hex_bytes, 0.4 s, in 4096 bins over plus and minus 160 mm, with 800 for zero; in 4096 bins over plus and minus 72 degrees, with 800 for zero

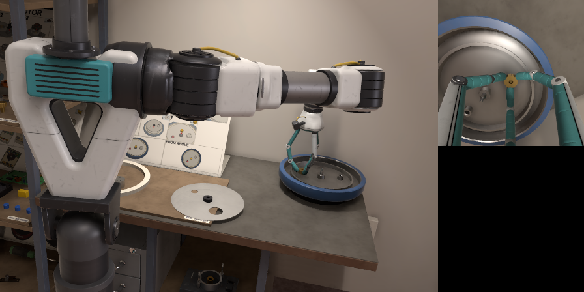R 323 572 1243, 0 100 0, -24 0 97, 21, tips 0 -17 199, 14 8 199, -16 8 199. Base. Camera 633, 3 38 92, 100 -8 0

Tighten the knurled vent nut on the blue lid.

80A80080680480747BD798007D080783D81C80C7C182280A800800800
